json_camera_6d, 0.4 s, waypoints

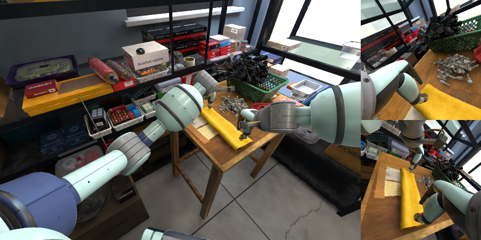R 224 46 572, -2 67 74, 4 -74 67, 16, tips 15 25 125, 15 69 126, 6 43 74, -10 40 66. L 134 -78 706, 15 64 76, -7 77 -63, 16, tips 15 -25 124, 16 -69 126, 6 -43 74, -10 -40 66. Camera 1206, 0 -73 -68
{"right": {"position": [0.224, 0.046, 0.572], "rotation": [-0.999, -0.042, 0.010, 0.038, -0.741, 0.670], "gripper": 0.016, "thumb": [0.015, 0.025, 0.125], "index": [0.015, 0.069, 0.126], "middle": [0.006, 0.043, 0.074], "ring": [-0.010, 0.040, 0.066]}, "left": {"position": [0.134, -0.078, 0.706], "rotation": [0.987, -0.044, -0.155, -0.065, 0.770, -0.635], "gripper": 0.016, "thumb": [0.015, -0.025, 0.124], "index": [0.016, -0.069, 0.126], "middle": [0.006, -0.043, 0.074], "ring": [-0.010, -0.040, 0.066]}}

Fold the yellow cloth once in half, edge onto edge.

{"right": {"position": [0.263, 0.038, 0.585], "rotation": [-0.907, 0.362, -0.215, -0.409, -0.634, 0.656], "gripper": 0.016, "thumb": [0.015, 0.025, 0.125], "index": [0.015, 0.068, 0.125], "middle": [0.006, 0.043, 0.074], "ring": [-0.010, 0.040, 0.066]}, "left": {"position": [0.162, -0.087, 0.721], "rotation": [0.869, -0.495, 0.015, 0.382, 0.650, -0.658], "gripper": 0.016, "thumb": [0.015, -0.025, 0.124], "index": [0.015, -0.069, 0.126], "middle": [0.006, -0.043, 0.074], "ring": [-0.010, -0.039, 0.066]}}
